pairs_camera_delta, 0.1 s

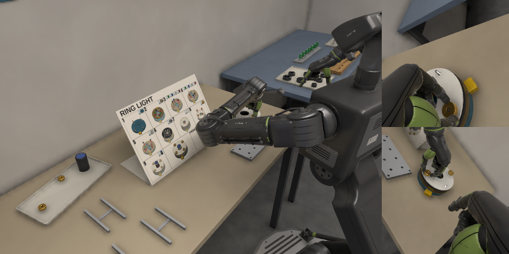R 549 -183 1291, 1 84 54, -98 -11 18, 72, tips 15 -12 123, 15 105 124, 7 44 75, -10 40 67, -21 39 59. L 297 -57 1352, 2 83 56, -15 56 -82, 10, tips 16 -30 124, 15 -64 125, 6 -44 70, -10 -40 64, -22 -40 57. Base. Camera 1614, -2 -83 -55

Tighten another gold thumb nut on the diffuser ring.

R: position x=+0 y=+0 z=+0 grip=+1 thumb thumb_x=+1 thumb_y=+0 thumb_z=+0 index index_x=+0 index_y=+0 index_z=+1 middle middle_x=+0 middle_y=+0 middle_z=+0 ring ring_x=+0 ring_y=+0 ring_z=+0 little little_x=+0 little_y=+0 little_z=+0 | L: position x=+0 y=+0 z=+0 grip=-10 thumb thumb_x=-4 thumb_y=-9 thumb_z=-2 index index_x=+4 index_y=+9 index_z=-2 middle middle_x=+0 middle_y=+0 middle_z=+1 ring ring_x=+0 ring_y=+0 ring_z=+0 little little_x=+0 little_y=+0 little_z=+0 | base forward=+0 left=+0 turn_left=+0.0
